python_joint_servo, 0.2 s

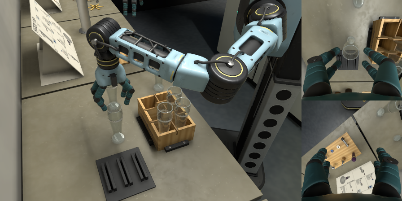R joints 104 11 -88 58 99 -101 -42, 557 -55 1083, 0 0 -100, 0 100 0, 112, tips 19 -66 131, 19 66 131, -19 66 131, -19 -66 131. L joints 70 67 -59 84 82 -102 48, 494 435 984, 0 -1 -100, -83 -56 1, 53, tips 19 35 131, 19 -35 131, -19 -35 131, -19 34 131. Torso joints 688. Camera 265 959 1486, 16 -73 -67, -98 -21 0
right.servo_j([1.807, 0.190, -1.529, 1.017, 1.724, -1.765, -0.724])
right.gripper.move(0.112)
right.move_thumb(0.019, -0.066, 0.131)
right.move_index(0.019, 0.066, 0.131)
right.move_middle(-0.019, 0.066, 0.131)
right.move_ring(-0.019, -0.066, 0.131)
left.servo_j([1.229, 1.177, -1.027, 1.470, 1.424, -1.781, 0.838])
left.gripper.move(0.053)
left.move_thumb(0.019, 0.035, 0.131)
left.move_index(0.019, -0.035, 0.131)
left.move_middle(-0.019, -0.035, 0.131)
left.move_ring(-0.019, 0.034, 0.131)
torso.move(0.688)

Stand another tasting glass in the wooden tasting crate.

right.servo_j([1.807, 0.189, -1.529, 1.016, 1.724, -1.765, -0.725])
left.servo_j([1.215, 1.179, -1.031, 1.473, 1.420, -1.764, 0.839])
left.gripper.move(0.054)
left.move_ring(-0.019, 0.035, 0.131)
